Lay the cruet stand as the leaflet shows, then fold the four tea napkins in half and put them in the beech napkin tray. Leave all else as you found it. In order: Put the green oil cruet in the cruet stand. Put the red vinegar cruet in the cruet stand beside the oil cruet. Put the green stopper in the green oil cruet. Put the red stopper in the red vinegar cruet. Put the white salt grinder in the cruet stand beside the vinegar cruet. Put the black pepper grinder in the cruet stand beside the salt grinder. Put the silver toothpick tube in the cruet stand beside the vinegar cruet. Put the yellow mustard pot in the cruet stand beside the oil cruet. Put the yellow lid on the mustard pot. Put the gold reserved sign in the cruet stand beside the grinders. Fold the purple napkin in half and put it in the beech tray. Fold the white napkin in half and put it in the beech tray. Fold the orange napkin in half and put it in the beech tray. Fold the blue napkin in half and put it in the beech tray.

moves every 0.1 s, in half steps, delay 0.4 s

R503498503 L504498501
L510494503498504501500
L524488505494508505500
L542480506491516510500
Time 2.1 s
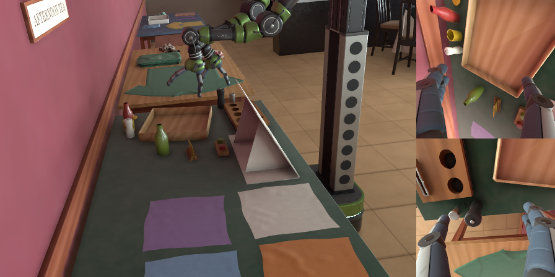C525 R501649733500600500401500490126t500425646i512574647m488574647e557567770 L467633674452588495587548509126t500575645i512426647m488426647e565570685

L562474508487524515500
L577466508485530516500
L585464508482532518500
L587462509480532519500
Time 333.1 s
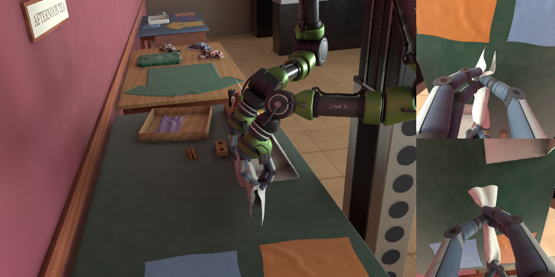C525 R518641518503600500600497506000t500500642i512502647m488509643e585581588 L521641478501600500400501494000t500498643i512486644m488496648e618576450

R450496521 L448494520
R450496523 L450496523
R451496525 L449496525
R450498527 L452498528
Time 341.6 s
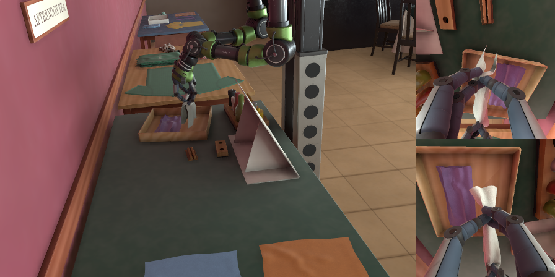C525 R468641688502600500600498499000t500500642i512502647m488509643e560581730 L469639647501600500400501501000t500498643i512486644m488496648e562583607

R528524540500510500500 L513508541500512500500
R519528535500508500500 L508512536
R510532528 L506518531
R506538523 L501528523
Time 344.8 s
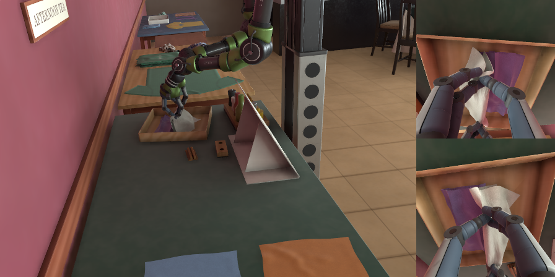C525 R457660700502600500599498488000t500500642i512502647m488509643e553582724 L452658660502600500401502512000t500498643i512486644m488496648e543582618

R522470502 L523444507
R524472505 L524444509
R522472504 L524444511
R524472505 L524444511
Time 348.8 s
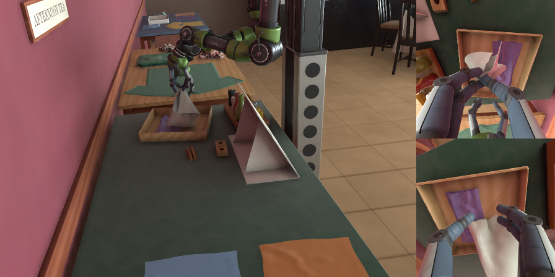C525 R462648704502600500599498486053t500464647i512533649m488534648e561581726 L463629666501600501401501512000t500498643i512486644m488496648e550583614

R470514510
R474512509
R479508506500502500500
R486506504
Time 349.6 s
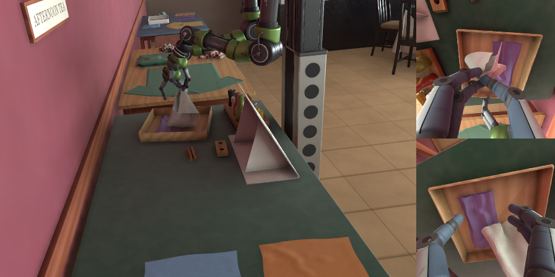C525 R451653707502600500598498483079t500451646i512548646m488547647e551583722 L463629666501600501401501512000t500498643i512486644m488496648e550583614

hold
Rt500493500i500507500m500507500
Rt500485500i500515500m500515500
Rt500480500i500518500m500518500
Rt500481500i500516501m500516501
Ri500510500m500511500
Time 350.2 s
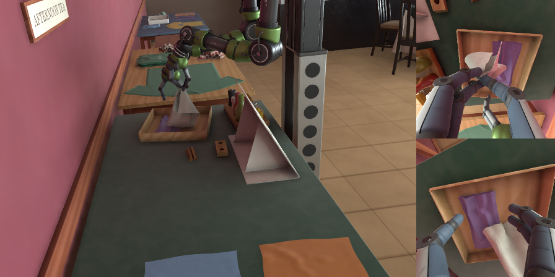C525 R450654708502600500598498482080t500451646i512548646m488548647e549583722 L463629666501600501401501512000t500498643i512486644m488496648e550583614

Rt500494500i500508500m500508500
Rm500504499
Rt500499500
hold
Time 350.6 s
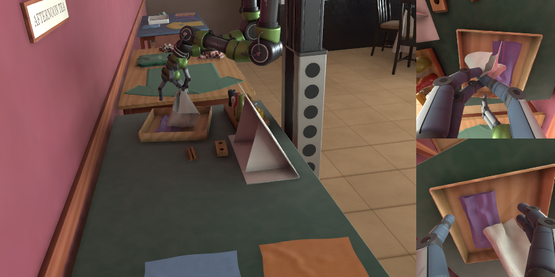C525 R450654708502600500598498482118t500431646i512566647m488566647e549583722 L463629666501600501401501512000t500498643i512486644m488496648e550583614

Rm500501500
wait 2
R509496498498504501500t500507500i500493500m500493500 L502492501499498502500
R515492498495508503500t500512500i500488500m500488500 L500482500499496504500
R526486497493512504500m500489499 L498470499498492506500
R535482496488516505500t500510499i500490499m500490499 L494462498500488506500
R541480495488518507500t500510499i500490499m500489499 L494456498500486508500
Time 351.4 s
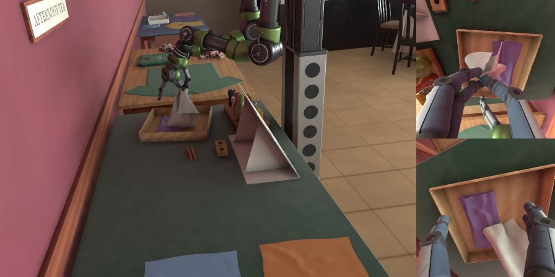C525 R450654708502600500598498482126t500425646i512574647m488574647e549583722 L463629666501600501401501512000t500498643i512486644m488496648e550583614

R543480494486520506500t500511500i500489500m500488500 L492456498500486508500
R542482493486520506500t500512500i500488500m500487500 L494454498500486508500
R540482493486520506500t500512500i500488500m500487500 L492456498500486508500
R538482490485522508500t500512500i500488500m500488500 L492456498500484508500
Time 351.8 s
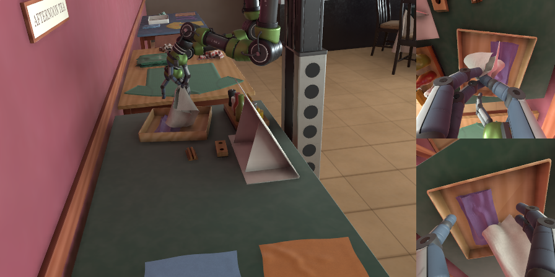C525 R454652707500600495597499476103t500439646i512559647m488559646e553582723 L462624666499600500400499508000t500498643i512486644m488496648e550583614

R539482489485522508500t500505500i500495500m500494500 L492458498500484508500
R537484486485520510500t500505500i500495500m500496500 L492460498500482508500
R534484483483520509500i500498500 L492460498502482509500
R533486481482520511500t500508499i500494499m500494500 L491462495502482509500
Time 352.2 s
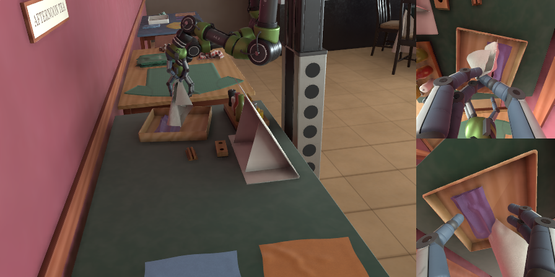C525 R460649706495599487593500464071t500455646i512543647m488542646e563581725 L460617665493600500400493499000t500498643i512486644m488496648e549583615

R532488478482520511500t500503500i500498500m500498500 L490462493502480509500
R530488476481520513500t500501500m500500501 L490464493502480509500
R527488472481520513500t500498500m500502500 L490466493503478509500
R527490472481520513500 L490468493503478509500
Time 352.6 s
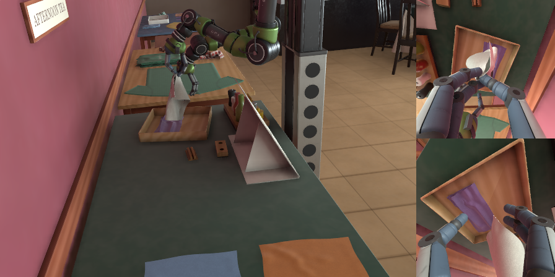C525 R465647704489597480589501455063t500460646i512540647m488539646e569579727 L459611665489599500401489490000t500498643i512486644m488496648e548582616

R526490470481520513500t500499500 L490468493503478509500
R526492470481520513500 L488468492503478509500
R524490469481520515500 L488468492503476509500
R524492469483520516500 L487468494503476509500
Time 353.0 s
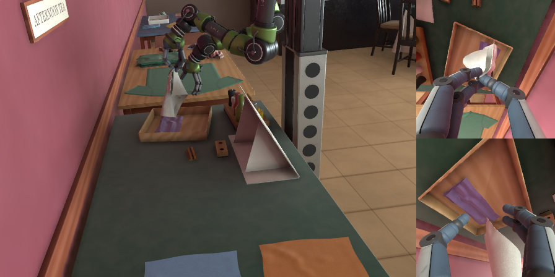C525 R470644699478593471582502443059t500461645i512538647m488538647e577576732 L457605664484599500404484478000t500498643i512486644m488496648e546582618

R526492468483520516500 L490468493503476509500
R526492468481520513500 L488468492503478509500
R524492469481520513500 L488468492503478509500
R521492473484516512500 L488468492503478509500
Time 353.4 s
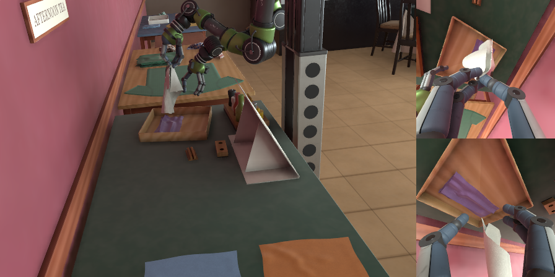C525 R473643694467588465575502434060t500461645i512538647m488538646e580574739 L454600663479598499408480465000t500498643i512486644m488496647e544582620

R517494478486512511500 L490468493502478507500
R511496484492508506500 L492472493502480507500
L493478496503484505500
hold
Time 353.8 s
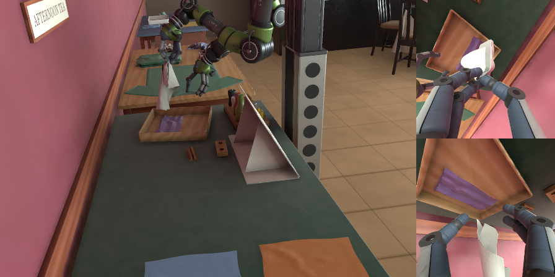C525 R476642690458582462569501427060t500461645i512538647m488538646e580572745 L452596662475597498414477455000t500498643i512486644m488496647e543582621

L499494498
hold
hold
hold
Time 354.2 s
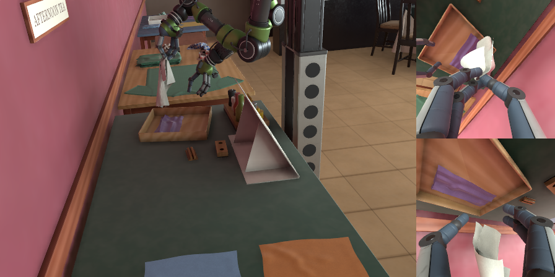C525 R478641688453579460565500424060t500461645i512538647m488538646e577571750 L450591661472596497420475446000t500498643i512486644m488496647e540581623

hold
hold
hold
hold
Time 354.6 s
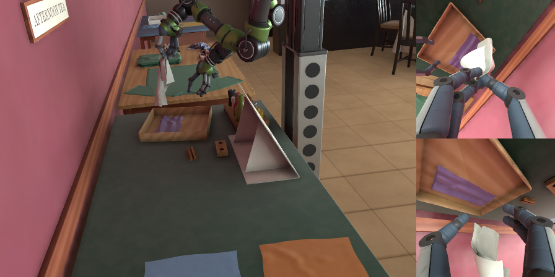C525 R478641688454579460565500424060t500461645i512538647m488538646e577571750 L450591661471596497420475445000t500498643i512486644m488496647e540581624

hold
hold
hold
hold
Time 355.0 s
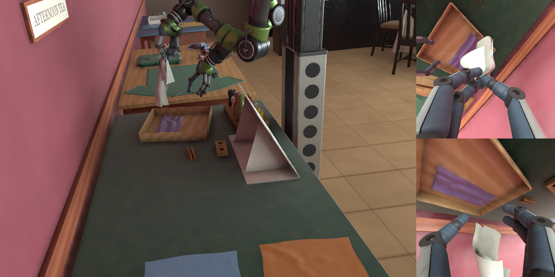C525 R478641688454579460565500424060t500461645i512538647m488538646e577571750 L450591661471596497420474445000t500498643i512486644m488496647e540581624

hold
hold
hold
hold
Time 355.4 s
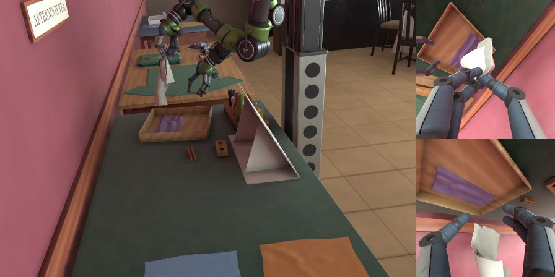C525 R478641688454579460565500424060t500461645i512538647m488538646e577571750 L450591661471596497420474445000t500498643i512486644m488496647e540581624

hold
hold
hold
hold
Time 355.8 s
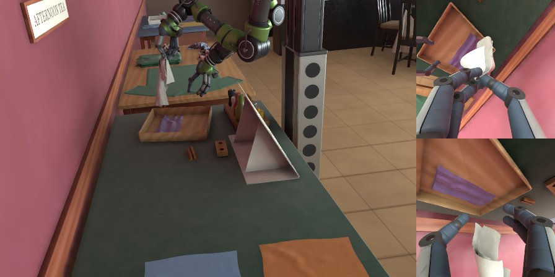C525 R478641688454579460565500424060t500461645i512538647m488538646e577571750 L450591661471596497420474445000t500498643i512486644m488496647e540581624

hold
hold
hold
hold
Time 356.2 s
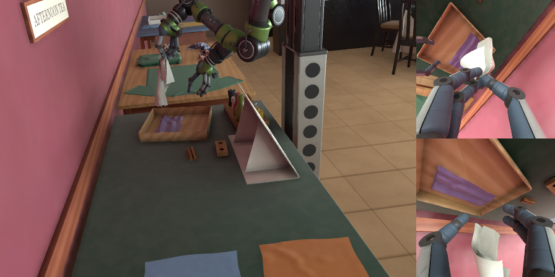C525 R478641688454579460565500424060t500461645i512538647m488538646e577571750 L450591661471596497420474445000t500498643i512486644m488496647e540581624

hold
R498498499498500506500
R494498500497498510500 L502498499499502502500
R489498503497496518500 L502498499498506501500
R482498503496496522500 L502498499498510501500
R480500503495496526500 L502498499496514499500
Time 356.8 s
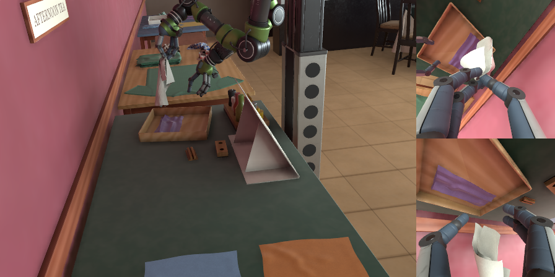C525 R477641688453579460565500424060t500461645i512538647m488538646e577571750 L450591661471596497420474445000t500498643i512486644m488496647e540581624

R479498502494494527500 L504500501496518499500
R479500502496494528500 L504500501494522500500
R479498502496494528500 L504500501494524500500
R479498502496494528500 L502498501492524500500
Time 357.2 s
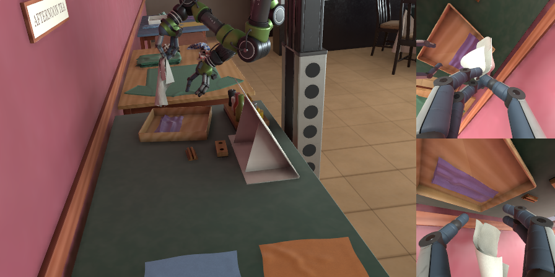C525 R475641688446573457566505425060t500461645i512538647m488538646e579571750 L450591661471596497418473449000t500498643i512486644m488496647e540581623

R479500502494494527500 L502498501492526500500
R477500501494496527500 L502498501492526500500
R477500500495496526500 L504500501494526500500
R476502497495494526500 L504500501494526500500
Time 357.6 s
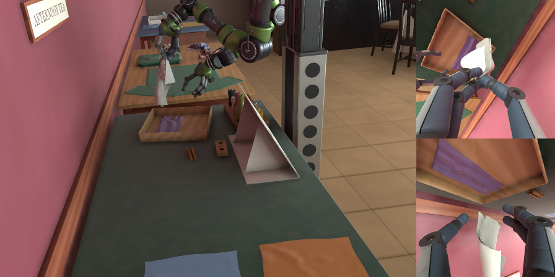C525 R471641689437563454567513427060t500461645i512538647m488538646e580571748 L450591661471596497412472461000t500498643i512486644m488496647e542581622

R475504493494494527500 L504500501494524500500
R474510488494494527500 L504500501494524500500
R475512484496496528500 L502498501494522500500
R478510483495496524500 L502498501496520501500
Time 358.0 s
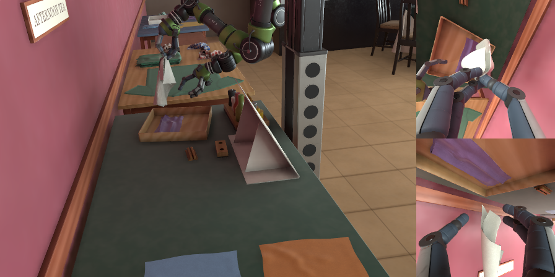C525 R466641689430552450567521428060t500461645i512538647m488538646e580572744 L450591662471596497408471475000t500498643i512486644m488496647e543582620

R484508485497496518500 L502498499496516501500
L502500499498512499500
R497502495498498506500 L504500499498508499500
hold
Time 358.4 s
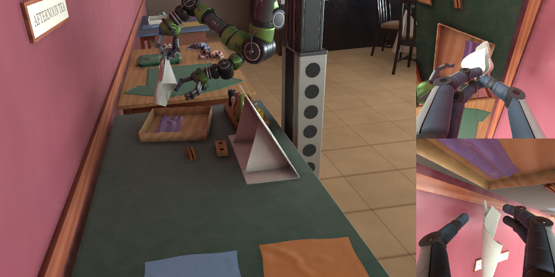C525 R462642687425540447565529430060t500461645i512538647m488538646e576575740 L450591662471596497405470488000t500498643i512486644m488496647e545582619

hold
hold
hold
R501500498t500501500i500499500m500499500
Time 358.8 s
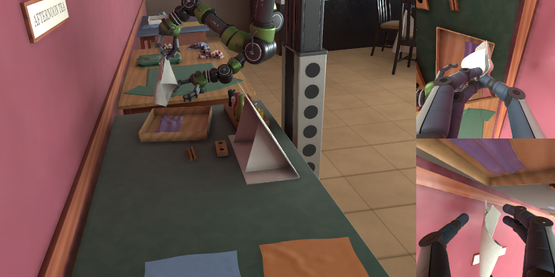C525 R461643686424535445565531430060t500461645i512538647m488538646e573576739 L450591662471596498405471493000t500498643i512486644m488496647e545582618

R495500496502500501500t500509500i500491500m500491500
R489500495t500512500i500488500m500488500
R479500492t500512500i500488500m500488500
R474502488
R467502486t500504499i500496499
R465504483t500503500i500497500m500498500
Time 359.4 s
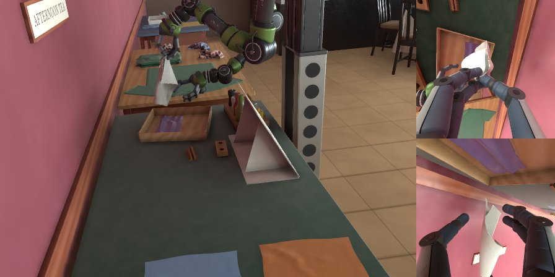C525 R460643686424535445564531430052t500465645i512534647m488534646e573576738 L451591662471596498405471494000t500498643i512486644m488496647e545582618

R467504484t500503500i500497500m500498500
R471504485t500509498i500493499m500494499
R475506486t500501500i500499500m500499500
R479506487t500506499i500495499m500494499 L502498499
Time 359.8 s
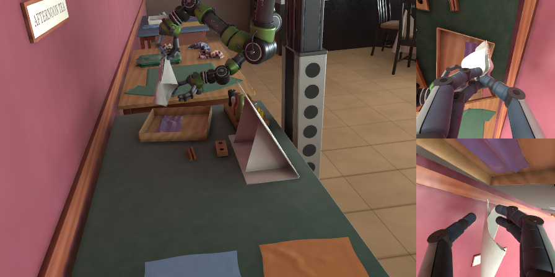C525 R456643684424535445564531430033t500475645i512525647m488525646e570578736 L451591662471596498405471493000t500498643i512486644m488496647e545582618

R483506487t500497502i500501501m500500501
R486504490t500498501
R492502491
R497502495i500501500
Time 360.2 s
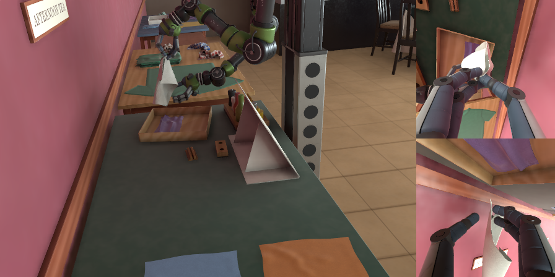C525 R451644682424535445564531430024t500480644i512520646m488521646e565580733 L451591662471596498405471493000t500498643i512486644m488496647e545582618

hold
hold
hold
R499500498
